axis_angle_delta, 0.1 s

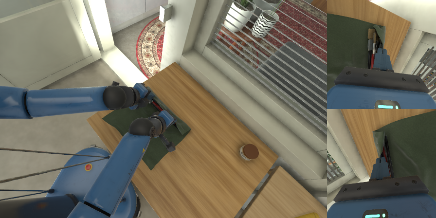R 533 -68 50, 69 1 -72, -72 -1 -69, 2. L 529 75 58, 70 4 -72, 72 4 70, 2. Base. Camera 293 -200 679, 35 27 -90, 76 -65 9

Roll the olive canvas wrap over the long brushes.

right position: -0.4 0.0 -0.6; rotation: -0.03 -1.00 0.00 3.6; gripper: 0.3
left position: -0.4 0.0 -0.5; rotation: 0.01 -1.00 0.00 3.2; gripper: 0.0
